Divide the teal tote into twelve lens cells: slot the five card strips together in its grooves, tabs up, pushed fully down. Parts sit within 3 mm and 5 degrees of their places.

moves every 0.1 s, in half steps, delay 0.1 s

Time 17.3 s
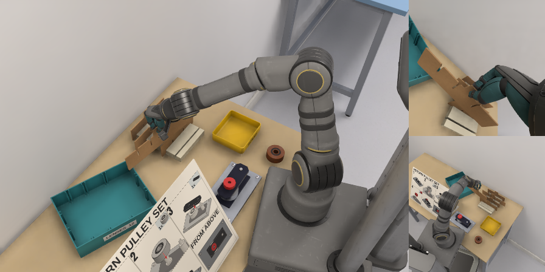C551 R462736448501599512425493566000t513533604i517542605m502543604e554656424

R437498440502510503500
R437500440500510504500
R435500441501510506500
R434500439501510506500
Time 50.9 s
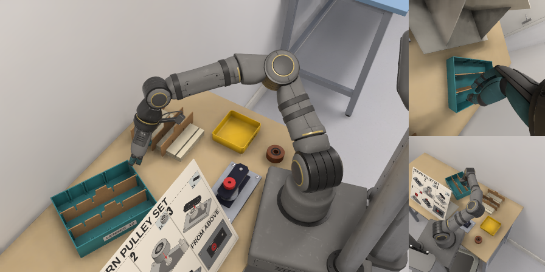C551 R457738429483593533459523412013t513527605i517552605m503552605e547682455

R518494531504540495500
R516498532502540496500
R515500533500542500500
R513502534499542503500
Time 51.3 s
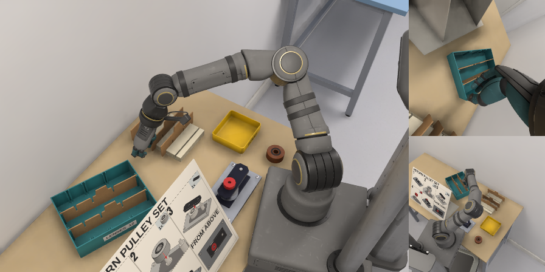C551 R460738435494593537439526425013t513527605i517552605m503552605e551677453

R511504535499542505500
R512504537497540506500
R512506537496540505500
R512506537496540505500
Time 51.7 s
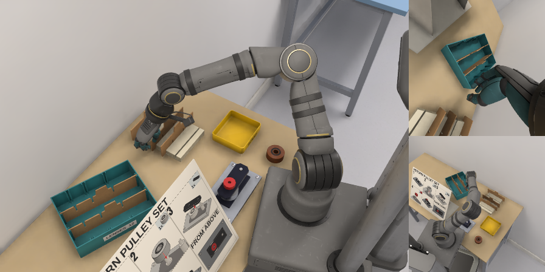C551 R462739441500593536421523443013t513527605i517552605m503552605e556673450

R511504535499542505500
R511504535499542505500
R513502534497540506500e514478480
R513504534497540506500
